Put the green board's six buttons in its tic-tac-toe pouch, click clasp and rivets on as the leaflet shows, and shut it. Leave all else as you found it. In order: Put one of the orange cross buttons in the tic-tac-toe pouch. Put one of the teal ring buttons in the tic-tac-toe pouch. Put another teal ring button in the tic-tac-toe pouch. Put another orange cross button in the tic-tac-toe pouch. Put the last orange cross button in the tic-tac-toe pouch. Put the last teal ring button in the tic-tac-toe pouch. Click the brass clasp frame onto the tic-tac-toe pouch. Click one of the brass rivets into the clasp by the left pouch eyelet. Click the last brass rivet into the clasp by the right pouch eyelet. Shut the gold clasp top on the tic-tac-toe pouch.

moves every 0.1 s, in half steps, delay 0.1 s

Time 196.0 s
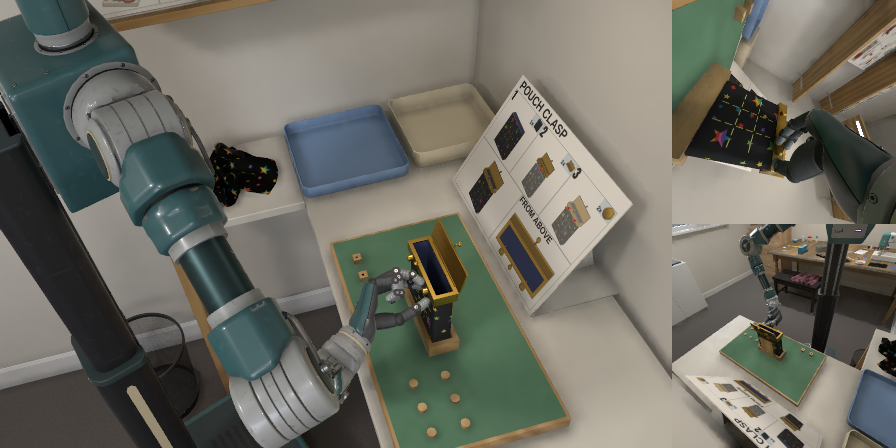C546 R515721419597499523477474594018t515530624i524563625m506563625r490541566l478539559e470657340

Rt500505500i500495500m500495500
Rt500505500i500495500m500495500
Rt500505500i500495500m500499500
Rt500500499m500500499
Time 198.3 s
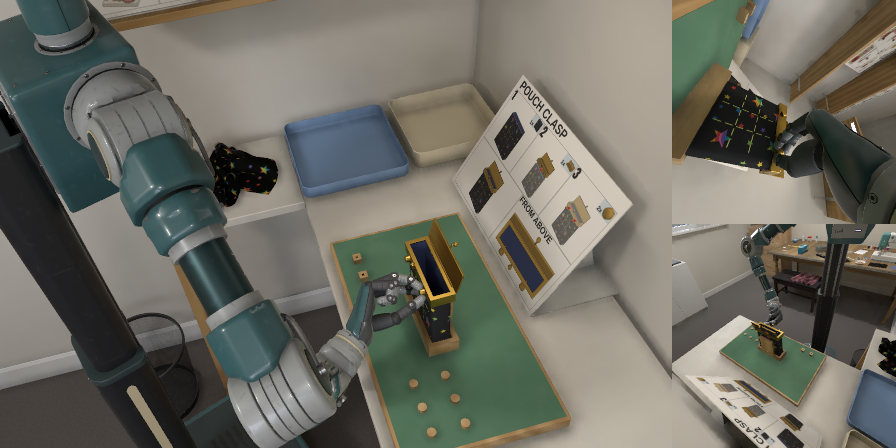C546 R514722419597495523476474594004t515537625i524556626m506557626r490542557l478541552e469659340

R494500501
R494498501501500497500
hold
hold
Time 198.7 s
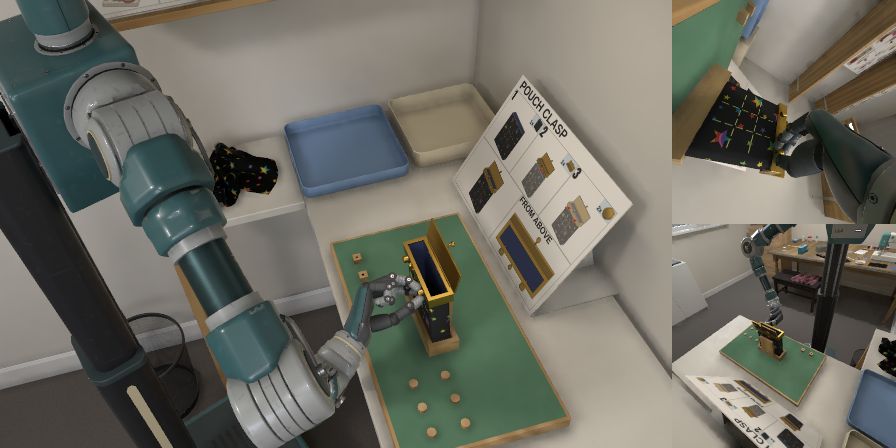C546 R513722419597494523476474594004t515537625i524556626m506557626r490542557l478541552e468659340

hold
R496498500
R496500500501500497500
R495500498
R495500498501500497500
R493500499501500497500
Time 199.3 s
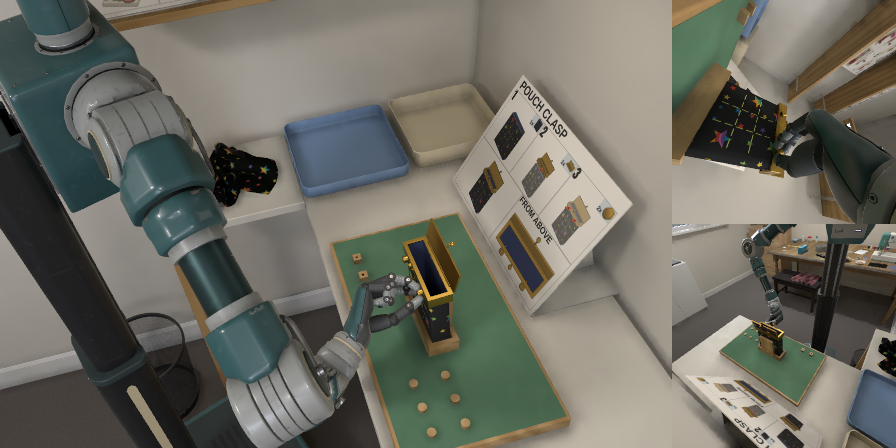C546 R513722419597492523475474593004t515537625i524556626m506557626r490542557l478541552e468660341

R493500499t500508497
R493500499501500497500t501509497i499496498m499494497r500501499
Rt501506498i499498499m500497498
Rt500503499i500499499m500498499
